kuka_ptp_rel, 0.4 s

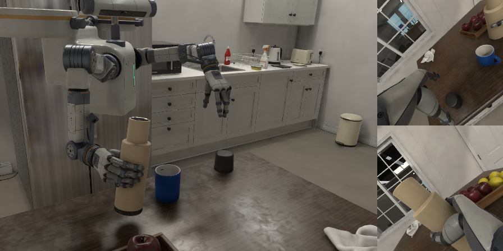R joints -33 112 -55 101 129 85 81, 337 -564 163, 98 15 -16, 18 -96 20, 54, tips 15 13 124, 21 83 125, 4 81 125, -12 83 121, -28 88 108. L joints 99 -6 -86 62 -95 62 -160, 486 -189 231, 0 0 -100, -62 79 0, 96, tips 15 13 123, 24 -106 124, 7 -107 125, -10 -40 66, -22 -39 60. Torso joints 648. Camera 585 -1290 539, -16 93 -32, 98 18 4

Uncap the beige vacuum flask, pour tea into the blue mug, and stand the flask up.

R: PTP_REL {A1 -0.80, A2 0.80, A3 1.13, A4 1.76, A5 1.00, A6 1.09, A7 -10.96}
R: GRIP(39.3)
